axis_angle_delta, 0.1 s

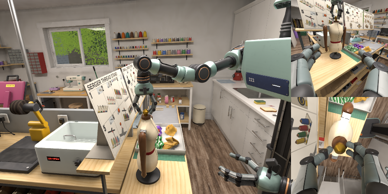R 669 -84 395, -3 -1 -100, -100 -1 3, 33, tips 0 -26 145, 12 24 147, -12 24 146. L 393 192 272, 64 -77 0, -77 -64 0, 99, tips 0 59 146, 12 -58 147, -12 -58 147. Base. Camera 742 640 692, -10 -95 -29, -99 12 -4

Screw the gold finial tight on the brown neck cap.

right position: 0.0 -0.2 0.0; rotation: -0.01 0.02 -1.00 0.2; gripper: 2.5; thumb: 0.0 0.5 0.0; index: 0.0 -0.5 0.0; middle: 0.0 -0.4 0.0
left position: 0.0 0.0 0.0; thumb: 0.0 0.0 0.0; index: 0.0 0.0 0.0; middle: 0.0 0.1 0.0
base: 0.0 0.0 0.0
